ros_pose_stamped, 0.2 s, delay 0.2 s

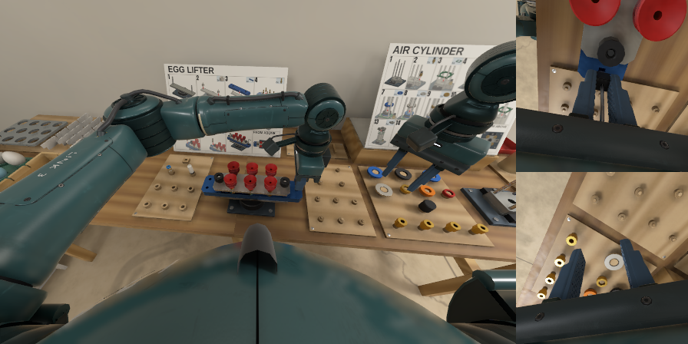R 344 -312 164, 0 0 -100, 77 64 0, 43. L 383 -107 99, 1 0 -100, 100 -9 1, 15. Base. Head 0 49. Camera 107 0 454, 66 0 -75, 0 -100 0
right_pose: {position: {x: 0.3444, y: -0.3115, z: 0.1641}, orientation: {x: -0.423, y: -0.906, z: -0.001, w: 0.002}}
right_gripper: {position: 0.0430}
left_pose: {position: {x: 0.3825, y: -0.1074, z: 0.0991}, orientation: {x: 0.738, y: 0.675, z: 0.006, w: 0.003}}
left_gripper: {position: 0.0149}
base: {forward: 0.0000, left: 0.0000, turn_left: 0.000}
head: {pan: -0.002, tilt: 0.850}

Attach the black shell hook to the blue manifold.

left_pose: {position: {x: 0.3817, y: -0.1057, z: 0.0926}, orientation: {x: 0.741, y: 0.672, z: 0.000, w: 0.004}}
left_gripper: {position: 0.0085}
